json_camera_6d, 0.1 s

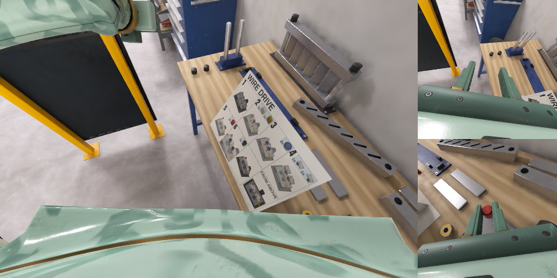R 487 266 467, 27 -38 88, 95 27 -17, 19. L -162 -291 433, 2 -43 90, 100 3 -1, 46. Base. Camera 660, 0 -50 -87
{"right": {"position": [0.487, 0.266, 0.467], "rotation": [0.178, -0.883, -0.433, 0.946, 0.274, -0.171], "gripper": 0.019}, "left": {"position": [-0.162, -0.291, 0.433], "rotation": [0.021, -0.904, -0.427, 0.999, 0.030, -0.014], "gripper": 0.046}, "base": [0.000, 0.000, 0.000]}

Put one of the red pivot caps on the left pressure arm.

{"right": {"position": [0.486, 0.268, 0.474], "rotation": [0.178, -0.883, -0.433, 0.946, 0.275, -0.171], "gripper": 0.000}, "left": {"position": [-0.162, -0.291, 0.433], "rotation": [0.021, -0.904, -0.426, 0.999, 0.029, -0.014], "gripper": 0.046}, "base": [0.000, 0.000, 0.000]}
